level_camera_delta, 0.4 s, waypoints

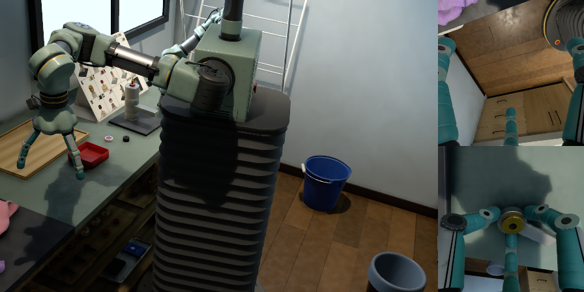R -121 970 1963, 0 100 0, 60 0 80, 35, tips 0 -24 146, 22 13 146, -23 14 146. L -312 648 986, 0 100 0, 15 0 99, 142, tips 0 82 147, 71 -41 147, -71 -41 147. Base. Camera 1786, 6 50 87, 99 -11 0

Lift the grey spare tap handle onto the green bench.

R500500500500501500512t500492500i506503500m494503500 L500500500500500500500 B500500500
